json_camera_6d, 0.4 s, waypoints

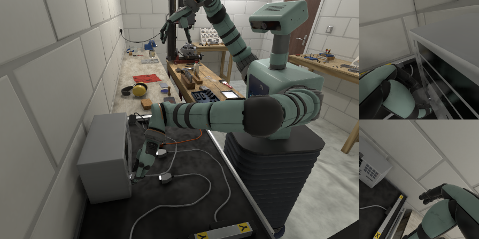R -11 -298 698, 0 86 51, -100 4 -8, 81, tips 13 -10 103, 18 89 104, 3 89 105. L -135 166 543, -53 79 31, -22 -48 85, 14, tips 11 -22 104, 13 -59 105, 6 -38 53. Base. Camera 468, 1 -86 -51
{"right": {"position": [-0.011, -0.298, 0.698], "rotation": [0.086, 0.512, -0.855, -0.996, 0.040, -0.076], "gripper": 0.081, "thumb": [0.013, -0.010, 0.103], "index": [0.018, 0.089, 0.104], "middle": [0.003, 0.089, 0.105]}, "left": {"position": [-0.135, 0.166, 0.543], "rotation": [-0.821, -0.377, -0.430, -0.224, -0.479, 0.849], "gripper": 0.014, "thumb": [0.011, -0.022, 0.104], "index": [0.013, -0.059, 0.105], "middle": [0.006, -0.038, 0.053]}, "base": [0.000, 0.000, 0.000]}

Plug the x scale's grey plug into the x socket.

{"right": {"position": [-0.013, -0.297, 0.698], "rotation": [0.086, 0.512, -0.854, -0.996, 0.042, -0.075], "gripper": 0.081, "thumb": [0.013, -0.010, 0.103], "index": [0.018, 0.089, 0.104], "middle": [0.003, 0.089, 0.105]}, "left": {"position": [-0.141, 0.168, 0.544], "rotation": [-0.816, -0.368, -0.447, -0.248, -0.475, 0.844], "gripper": 0.000, "thumb": [0.019, -0.056, 0.088], "index": [0.018, -0.024, 0.088], "middle": [0.006, -0.037, 0.054]}, "base": [0.000, 0.000, 0.000]}
